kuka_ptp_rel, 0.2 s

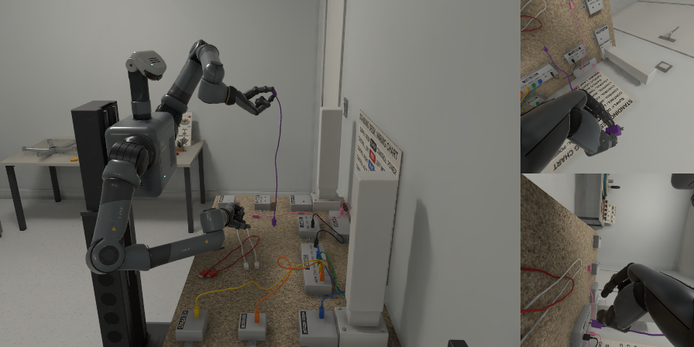R joints -12 43 -28 120 -88 33 52, 399 -19 122, 74 42 -53, -37 91 20, 11, tips 17 27 123, 25 66 125, 6 44 75, -13 40 66. L joints 146 57 -97 118 -110 92 93, 495 63 583, 91 18 37, -33 -23 92, 4, tips 17 -31 124, 24 -58 125, 6 -45 64, -14 -43 56. Torso joints 648. Base. Camera 497 -1399 808, -3 94 -34, 100 3 0

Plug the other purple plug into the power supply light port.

L: GRIP(0.0)
